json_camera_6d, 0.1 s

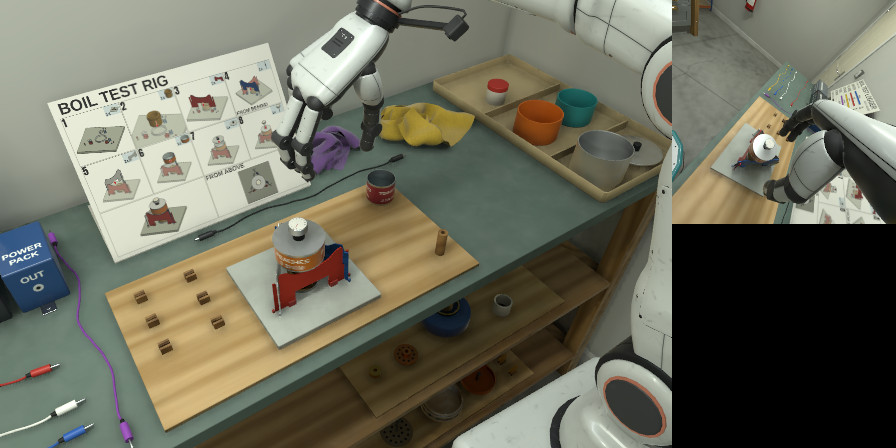R 0 -107 850, 0 71 70, -84 38 -38, 90, tips 21 11 177, 34 122 178, 9 122 178, -14 58 93, -30 55 85. Base. Camera 1629, 0 -73 -68
{"arm": {"position": [0.000, -0.107, 0.850], "rotation": [0.538, 0.594, -0.598, -0.843, 0.378, -0.383], "gripper": 0.090, "thumb": [0.021, 0.011, 0.177], "index": [0.034, 0.122, 0.178], "middle": [0.009, 0.122, 0.178], "ring": [-0.014, 0.058, 0.093], "little": [-0.030, 0.055, 0.085]}, "base": [0.000, 0.000, 0.000]}

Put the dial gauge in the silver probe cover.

{"done": true}
